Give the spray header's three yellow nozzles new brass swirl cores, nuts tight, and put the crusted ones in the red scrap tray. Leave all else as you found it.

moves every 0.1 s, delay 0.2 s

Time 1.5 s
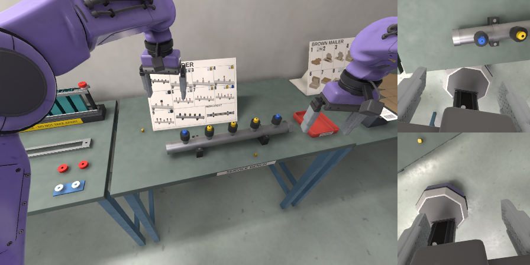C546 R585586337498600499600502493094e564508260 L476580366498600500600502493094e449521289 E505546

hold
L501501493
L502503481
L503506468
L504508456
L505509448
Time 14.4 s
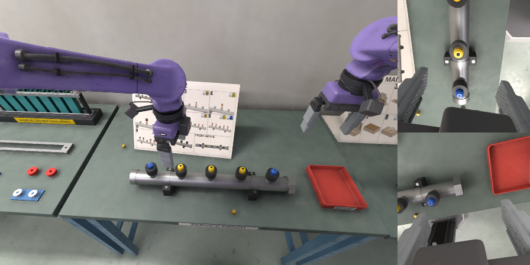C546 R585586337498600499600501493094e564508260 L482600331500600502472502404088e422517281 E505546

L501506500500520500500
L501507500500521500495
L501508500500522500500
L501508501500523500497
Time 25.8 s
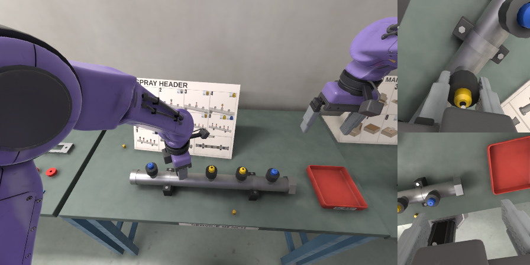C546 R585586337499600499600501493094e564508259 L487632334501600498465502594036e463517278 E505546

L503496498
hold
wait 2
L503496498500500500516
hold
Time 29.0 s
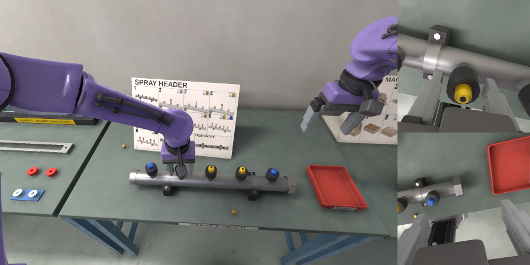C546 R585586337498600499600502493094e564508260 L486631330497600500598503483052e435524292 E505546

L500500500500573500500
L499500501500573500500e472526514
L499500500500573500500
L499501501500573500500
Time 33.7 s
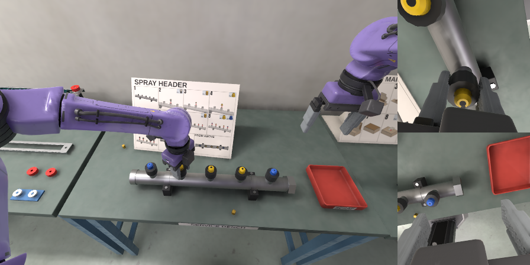C546 R585586337498600499600502493094e564508259 L484631333501600502455502411037e416542301 E505546

L498498499500449500500
L498498498500449501500
L498498498500449501500e515481492
L498498498500450501500
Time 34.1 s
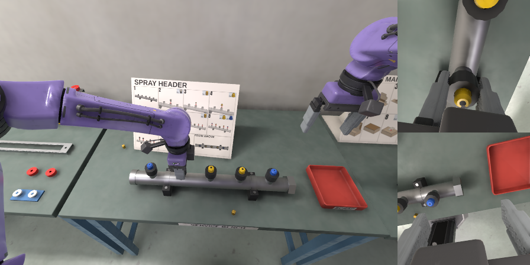C546 R585586337498600499600502493094e564508259 L484631332500600502515502401037e420536298 E505546

L498498498500456501500
L498498497500465501500
L498498497500477501500
hold
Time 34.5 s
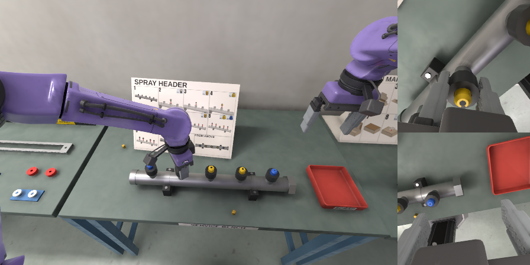C546 R585586337498600499600502493094e564508259 L484631331499600502560502420037e425531296 E505546

hold
hold
hold
hold
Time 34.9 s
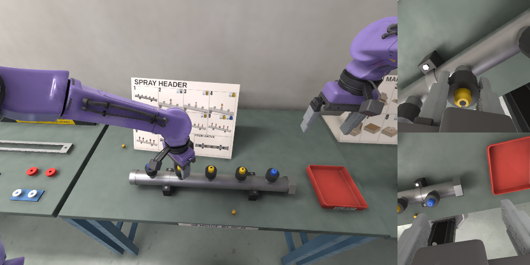C546 R585586337498600499600502493094e564508259 L484631331499600501568502427037e426530295 E505546

L498498497500493501500
L498498497500484500500e504495497
L498498497500472500500
L498498496500462501500
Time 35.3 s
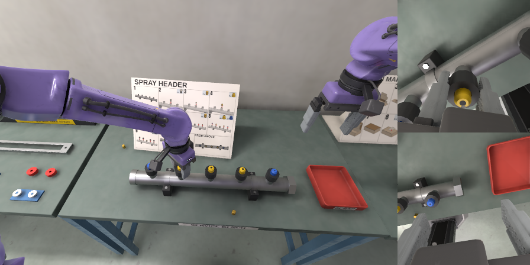C546 R585586337498600499600502493094e564508259 L485631331499600501575502434037e427529295 E505546

L498498496500454501500e518485490
L499498496500451501500
L499498496500449500500
L499498496500449500500
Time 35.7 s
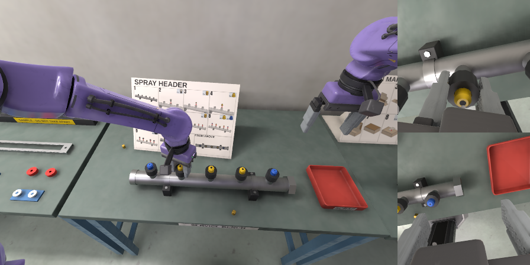C546 R585586337498600498600502493094e564508259 L485631331498600501595502469037e431525293 E505546

L499498496500449500500
L500498496499449500500e523488488
L500498496499449500500
L500498496499449500500
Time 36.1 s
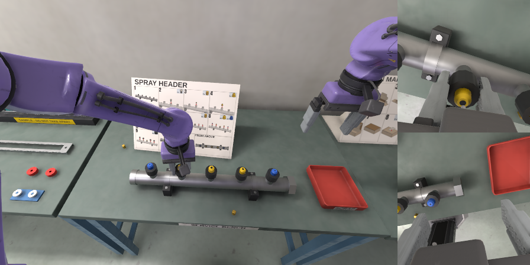C546 R585586337498600499600501493094e564508259 L486631331498600499595502530037e439521289 E505546

L500498496500449500500
L501498496500449500500e523492488
L501498496500449500500
L501498496499449500500
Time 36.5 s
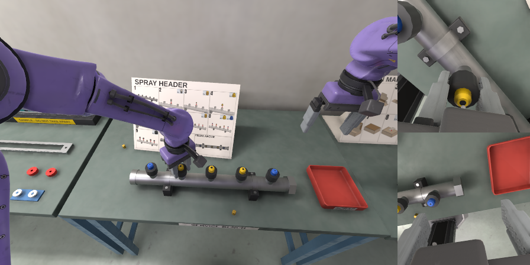C546 R585586337498600499600501493094e564508259 L487631332499600499571502570037e447518285 E505546

L501498496499449500500
L501498497500448500500
L501498497500448500500
L501498497500450500500
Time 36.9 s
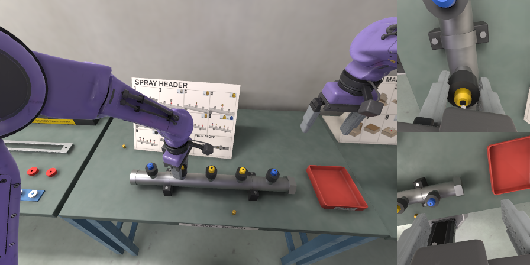C546 R585586337499600499600501493094e564508259 L487631333500600498517502599037e454517282 E505546

L502498498500457500500e518500490
L502498498500465500500
L502498498500478500500
L502498499500488500500
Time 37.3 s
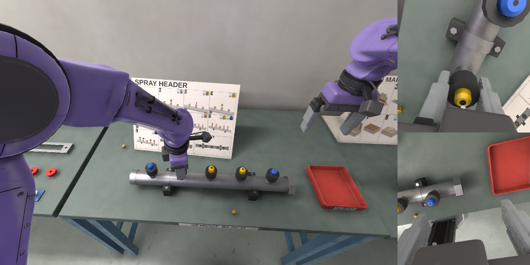C546 R585586337498600499600501493094e564508259 L487631333501600498472502596037e461517279 E505546

hold
hold
hold
hold
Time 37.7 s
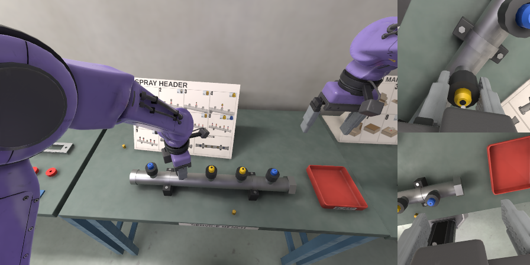C546 R585586337498600499600501493094e564508259 L487631334501600498465502594037e462517278 E505546

L502498499500501500515
hold
hold
hold
hold
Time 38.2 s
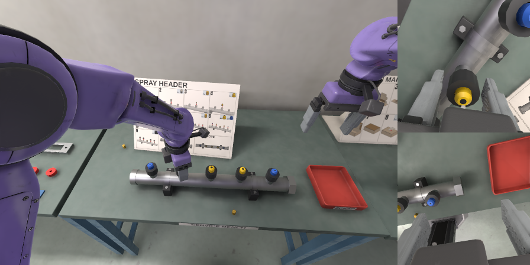C546 R585586337498600499600501493094e564508260 L487630334501600498465502594052e462517278 E505546

hold
L499500499499511500500
L500500499499523500500
L500500499500542500500
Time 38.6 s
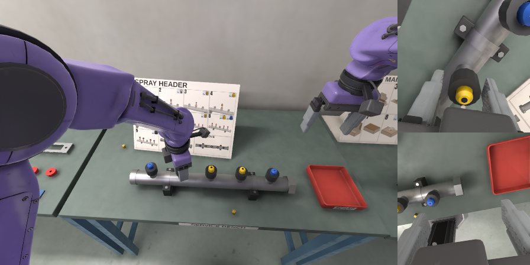C546 R585586337498600499600501493094e564508259 L487631333501600498466502594052e462517278 E505546

L500500500500556500500
L500500500500567500500
L499500500500571500500e464505518
L500500500500573500500
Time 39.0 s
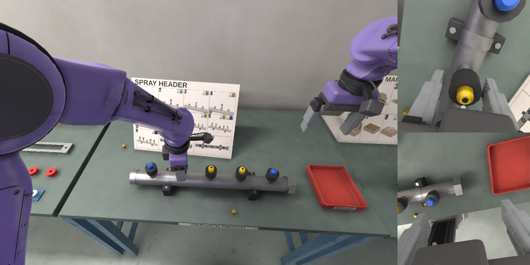C546 R585586337498600499600502493094e564508260 L487631333500600498508502600052e455517281 E505546

L500500500500573499500
L500500501500573500500
L500500501500573500500
L500500501500573500500e465516518
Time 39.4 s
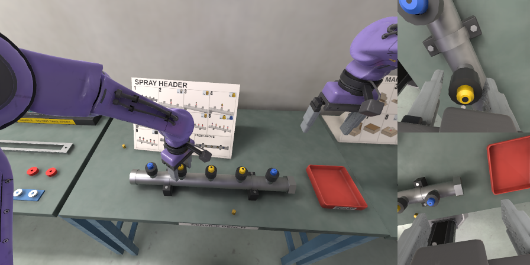C546 R585586337498600499600502493094e564508260 L487631331498600498582502557052e444519287 E505546

L500500500500573500500
L500500500500573500500
L499500500500573500500e466523517
L500500501500573500500
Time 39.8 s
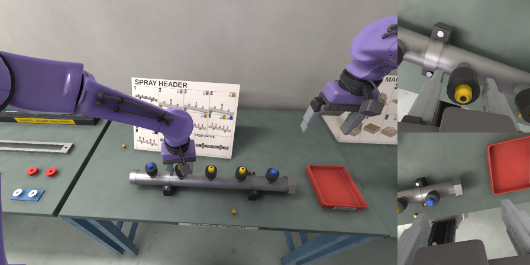C546 R585586337498600499600502493094e564508260 L486631331498600500600502492052e434524292 E505546

L500500501500573500500
L500500501500573500500e473526513
L500500500500573500500
L499500500500573500500
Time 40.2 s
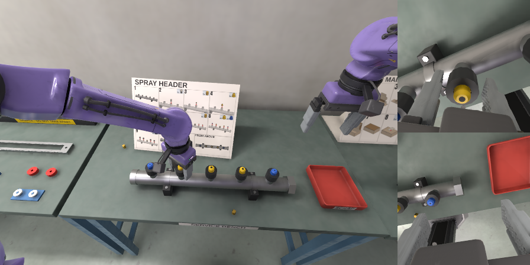C546 R585586337498600499600502493094e564508260 L484631331498600501557502418052e424531297 E505546

L499500500500573500500e478527510
L499501500500573500500
L500501500500573500500
L500501500500573500500e484527508
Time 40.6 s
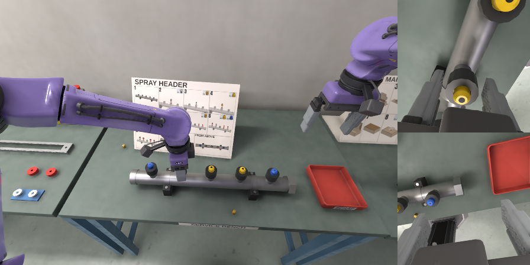C546 R585586337498600499600502493094e564508260 L484631332500600502493502400052e417539300 E505546

L500500500500573500500
L500500501500573499500
L500500501500573499500e487525505
L500500501500574499500
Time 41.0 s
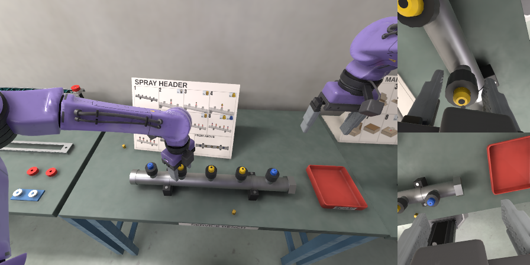C546 R585586337498600499600502493094e564508260 L484631334501600501418502442052e413547302 E505546

L500500500501572500500
L500500500501563500500e492520503
L500500499500550500500
L500500500500532500500
